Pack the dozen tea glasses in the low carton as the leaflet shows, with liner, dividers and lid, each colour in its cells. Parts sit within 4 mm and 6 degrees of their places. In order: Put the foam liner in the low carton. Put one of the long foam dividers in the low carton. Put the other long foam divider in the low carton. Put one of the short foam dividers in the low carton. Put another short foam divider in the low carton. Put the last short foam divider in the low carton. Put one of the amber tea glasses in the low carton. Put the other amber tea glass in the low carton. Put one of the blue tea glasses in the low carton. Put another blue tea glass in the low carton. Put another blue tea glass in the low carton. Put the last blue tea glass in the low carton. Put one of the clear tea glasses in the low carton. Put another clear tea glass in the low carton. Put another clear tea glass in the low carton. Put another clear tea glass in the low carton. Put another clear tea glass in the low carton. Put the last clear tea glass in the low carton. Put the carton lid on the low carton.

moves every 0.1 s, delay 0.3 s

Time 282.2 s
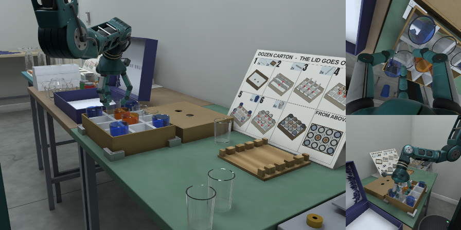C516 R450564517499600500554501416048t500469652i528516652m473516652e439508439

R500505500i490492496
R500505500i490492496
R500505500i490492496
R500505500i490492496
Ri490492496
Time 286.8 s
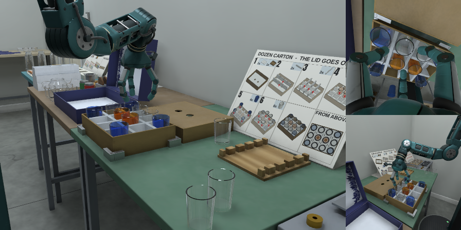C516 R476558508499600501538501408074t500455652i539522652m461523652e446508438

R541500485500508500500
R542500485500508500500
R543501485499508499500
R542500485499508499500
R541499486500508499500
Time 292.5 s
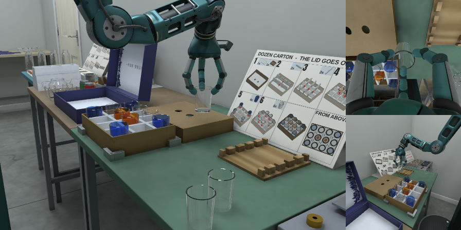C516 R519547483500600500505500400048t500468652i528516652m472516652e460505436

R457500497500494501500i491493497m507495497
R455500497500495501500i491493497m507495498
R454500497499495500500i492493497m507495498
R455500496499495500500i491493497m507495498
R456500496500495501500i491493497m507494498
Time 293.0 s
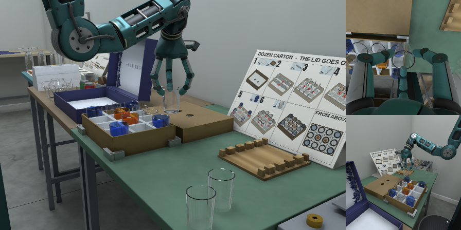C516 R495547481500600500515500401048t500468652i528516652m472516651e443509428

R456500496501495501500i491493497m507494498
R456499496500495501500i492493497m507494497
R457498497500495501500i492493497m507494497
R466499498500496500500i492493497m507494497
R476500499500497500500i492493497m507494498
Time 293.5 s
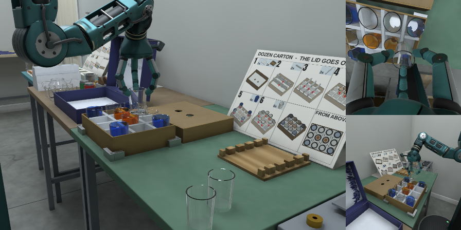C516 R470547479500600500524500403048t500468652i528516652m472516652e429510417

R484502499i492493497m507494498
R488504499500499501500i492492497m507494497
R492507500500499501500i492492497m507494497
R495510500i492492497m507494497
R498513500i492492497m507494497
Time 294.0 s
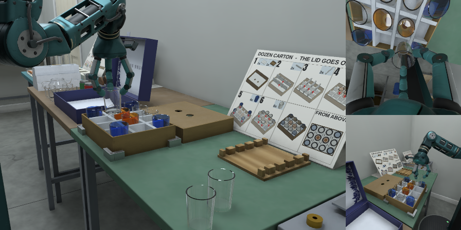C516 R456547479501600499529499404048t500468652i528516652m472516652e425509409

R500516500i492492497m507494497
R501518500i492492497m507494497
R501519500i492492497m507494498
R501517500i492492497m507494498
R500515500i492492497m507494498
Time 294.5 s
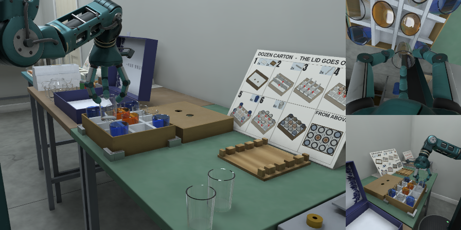C516 R454554479500600499530499405048t500468652i528516652m472516651e424508408

R500511500i492492497m507494497
R500506500i492492497m507494497
R500503499i492492497m507494497
Ri492492497m506494497
Ri492492497m506494497
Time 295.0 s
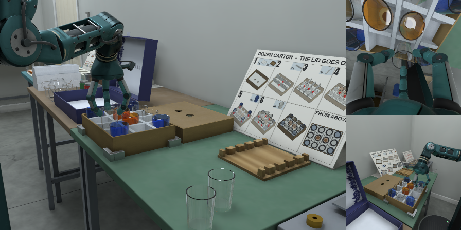C516 R454562479500600499530499405048t500468652i528516652m472516652e424508407

Ri492492497m506494497
Ri492492497m506494498
R499501500i492492497m506494498
R499503500i492492497m506494498
R499505499i492492497m506494498
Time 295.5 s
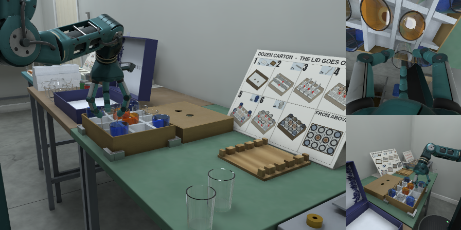C516 R454563478500600499530499405048t500468652i528516652m472516651e424508407

R499505499i492492497m506494498
R500505500i492492497m506494498
R500504500i493492497m506494498
R500504500t500508498i493492497m506494498
R500505500i493492497m506494498
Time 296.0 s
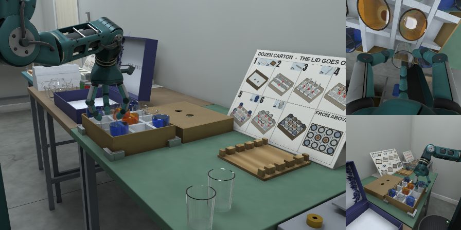C516 R454565478500600499530499405048t500468652i528516652m472516651e424508406

R500505500i493492497m506494498
R500504500i493492497m506493498
R500504500i493492497m506493498
R500504500i493492497m506493498
Ri493492497m506493497
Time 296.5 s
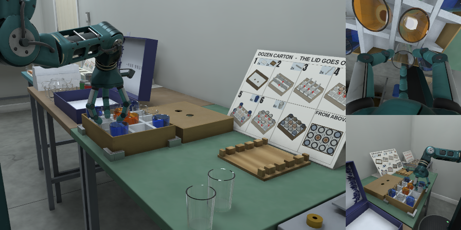C516 R454568478500600499530499405048t500468652i528516652m472516652e424508406

R500501500i493492497m506493497
R500500500i493492497m506493497
Ri493492497m506494498
Ri493491497m506494498
Ri493491497m506494498
Ri493491497m506493498
Ri493491497m506493497
Ri493491497m506493497
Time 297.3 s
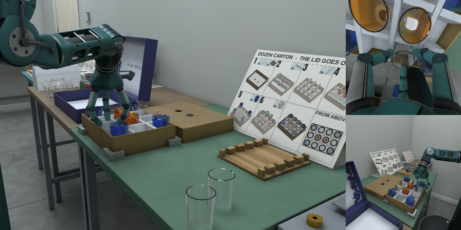C516 R454569478500600499530500405049t500468652i529517652m472516652e424508406

Ri493491497m506493497
Rt500504499i496495499m503496499
Rt500501500i500499500m500499500
Rt500499500i501500500m499500500
Rt500498500i501501500m499501500
Rt500498500i502501500m498501500
Rt500498500i502501500m498501500
Rt500498500m498501500
Rt500498500i501501500
Rt500498500m499501500
Ri501501500
Rm499501501
R500501500
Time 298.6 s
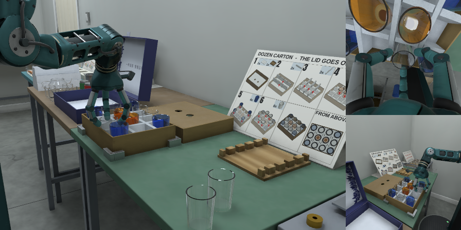C516 R454569478500600499530499405058t500463652i532519652m468518652e424508406

R500500500
R500497500
R500494500
R499492500
R499489500
R499484500
R500482501
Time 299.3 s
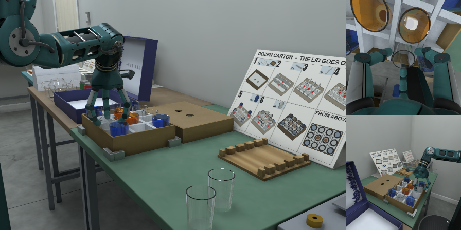C516 R454567478500600500530500405059t500463652i532519652m467519653e424508406

R500484501
R500488501
R500494500
hold
hold
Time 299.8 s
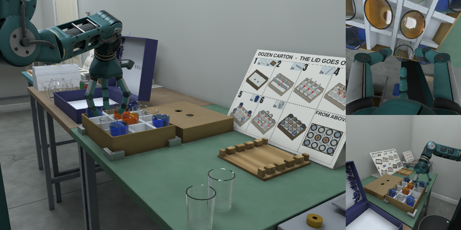C516 R453559479500600500530500405059t500463652i532519652m467519653e424508407

R507500495500501500500t500498500i502501500m498501500
R517500489500503500500t500492500i507504500m493504500
R527500484500506500500
R534499480500507499500
R537498478500507499500
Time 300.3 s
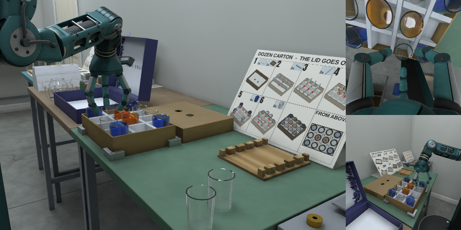C516 R456558477500600499529500404061t500461652i533519652m467519653e423508407

R537499477500508500500
R537499475500508500500
R535500474499507500500
R534500473499507499500
R534501472499507499500
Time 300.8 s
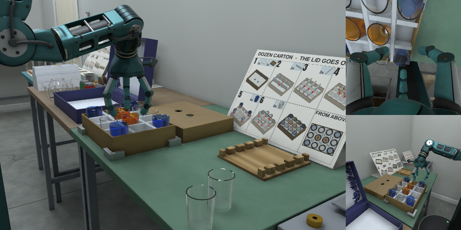C516 R474558466500600501516501401074t500455652i539523652m461523653e421509415

R533500471499507499500
R532500470499507500500
R531499468499507500500
R529499467499506500500
R526499466499506499500
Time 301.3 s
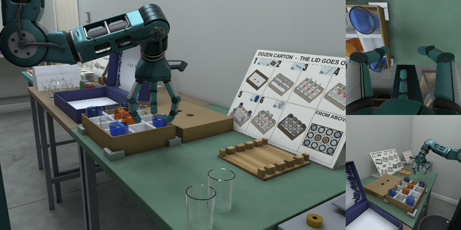C516 R492558450500600501503501400074t500455652i539523652m461523653e430510421

R525500465500507499500
R525500464500507500500
R524500464499506500500
R523501463499506500500
R520501462499507500500
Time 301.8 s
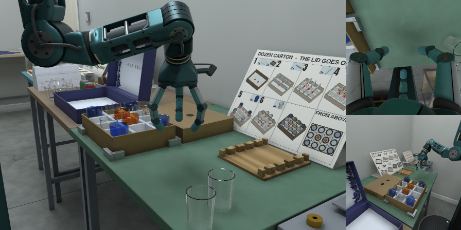C516 R507558432500600501490501401074t500455652i539523652m461523653e442510421

R519501462499507500500
R518500462499506500500
R517500461500506499500
R517501462500506499500
R513506471499505500500
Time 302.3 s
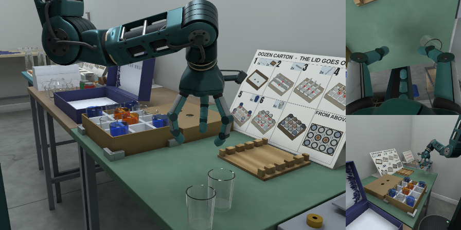C516 R518558411500600501478501402074t500455652i539523652m461523653e454507414

R508511481499503500500
R503514491
R501513498
R500508501
hold
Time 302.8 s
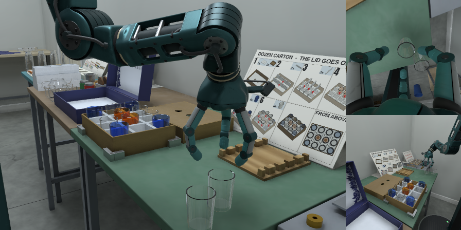C516 R525561396500600501470501405074t500455652i539523652m461523653e461505408

hold
hold
R500502499
R500505499
R500509499
R500512499
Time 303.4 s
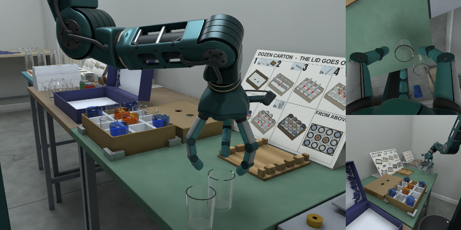C516 R525564396501600500470501405074t500455652i539523652m461523653e461505408

R501512499499501500500
R501510499
R501507499500500500500
R500504500
R500502500
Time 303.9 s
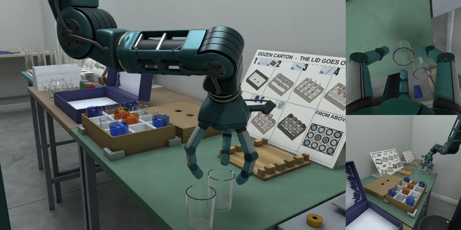C516 R525570395500600500469500405074t500455652i539523652m461523653e461504408

hold
R500500500
hold
Rt500503500i498499500m503498500
R500501500t500508500i493496500m507496500
R500502500t500512500i490494500m511494500
Rt500512500i490494500m511494500
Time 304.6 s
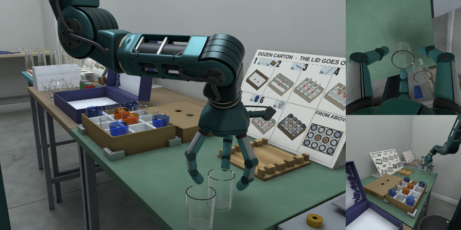C516 R525571395500600500470500405074t500455652i539523652m461522653e462504408

Rt500504500i496498500m503498500
Rt500503499i495497499m505497498
Rt500506497i492496497m509495496
Rt500508497i490494496m511494496
Ri491495497
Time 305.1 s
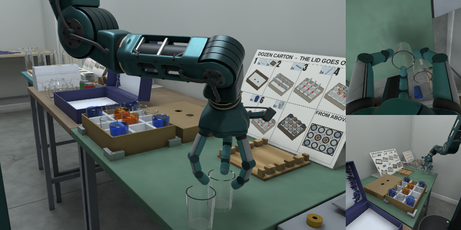C516 R525572395500600500470500405051t500467652i529517652m471517653e462504408

R500499500
R499496500
R499491500
R499485500
R500478500
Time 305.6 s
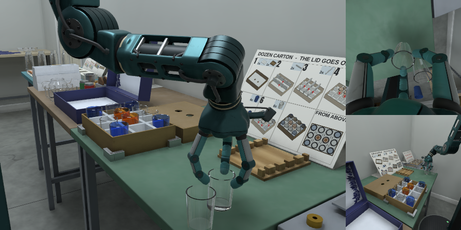C516 R525571395500600500470500405048t500468652i527516652m472516652e461504408

R500468500
R500460501
R499460504
R497466509
R492478520500499500500
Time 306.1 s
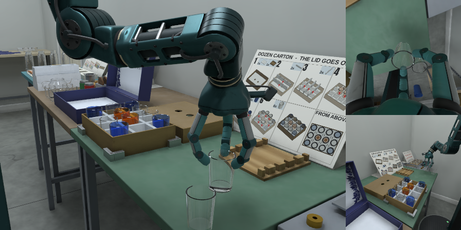C516 R525557395501600500470500405048t500468652i527516652m472516652e461505408

R488490530500497501500
R485497537500496501500
R484499540501496500500
R484500542501497500500
R485499542500497500500
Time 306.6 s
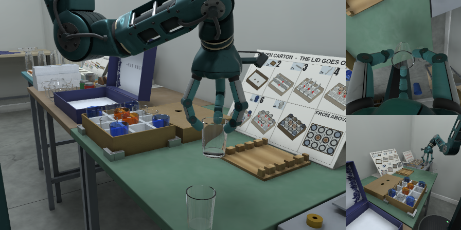C516 R521547405500600500472500404048t500468652i527516652m472516652e458506411

R483499540500497500500
R480501537501497500500
R478501537501497500500
R477500538501496500500
R477499537501496500500
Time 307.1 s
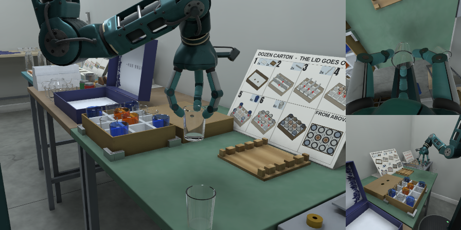C516 R511547429500600500479500402048t500468652i527516652m472516652e445509420

R477499536501497500500
R476499535501497500500
R474498535501497500500
R472498533500497500500
R471499532500496500500
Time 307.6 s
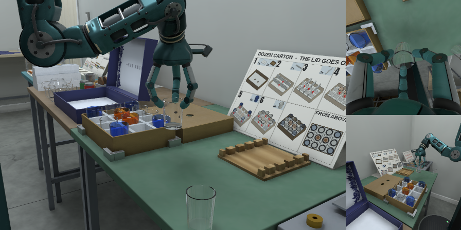C516 R499547449501600500485500401048t500468652i527516652m472516652e434510422

R470500531501496500500i493494497m508494497
R468500530501497500500i493494497m508494497
R468500529501497500500i493494497m508494497
R468500529501497500500i493494497m508493497
R467499528501496500500i493494497m508493497
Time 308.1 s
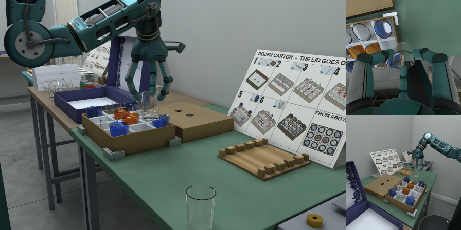C516 R483546467501600499491500400048t500468652i527516651m472516652e427510418

R466498526501496501500i493494497m508493497
R465499524501497501500i493494497m508493497
R464500524501497500500i493494497m508493497
R462500523500496500500i493494497m508493497
R464500521500496501500i493494497m508493497
